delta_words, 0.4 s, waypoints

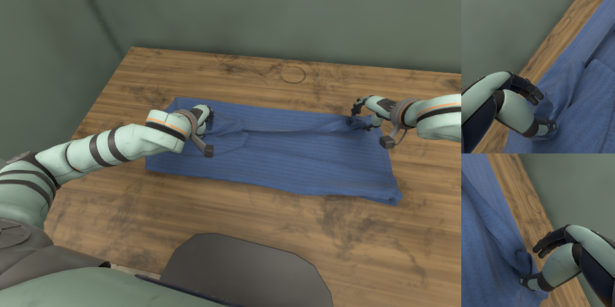R 343 462 349, 7 98 19, -31 -16 94, 39, tips 12 14 104, 18 65 105, 4 65 105. L -87 458 333, 2 98 20, -30 19 -94, 36, tips 12 -15 104, 18 -64 105, 4 -64 105. Base. Head 14 52. Camera 511, -4 88 48, 100 4 0

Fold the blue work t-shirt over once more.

R up 11 near 1 tipnear 8 cw 4 tipleft 1 open 14t501490500i500510500m500510500 L up 10 tipnear 8 ccw 1 tipleft 1 open 13t501509500i500491500m500490500 B500500500 E500500
